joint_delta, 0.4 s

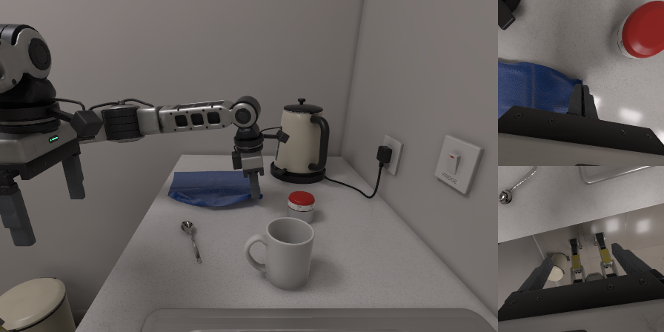R joints 112 14 -81 100 -66 100 -90, 341 9 1061, 0 0 -100, 0 -100 0, 110. L joints 93 23 -80 34 77 -91 14, 644 296 949, 14 7 -99, 5 -100 -6, 2. Torso joints 346. Camera 607 -348 1275, 3 93 -37, 100 -2 2

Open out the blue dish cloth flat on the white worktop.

R500499500500500500501500 L508518514505507496489501
